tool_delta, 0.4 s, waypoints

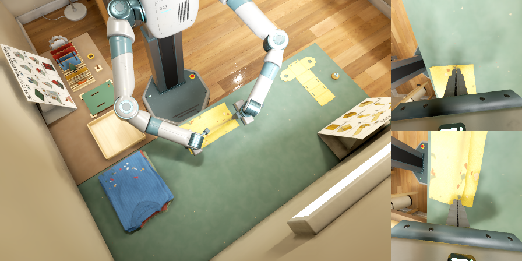R -23 1403 453, -11 96 26, 50 28 -82, 1. L 237 1403 616, -18 96 23, 48 28 -83, 2. Base. Camera 1452, 1 94 35, 100 -1 0

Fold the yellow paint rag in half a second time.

R497526507501496503499 L498523509500504499500 B500500500
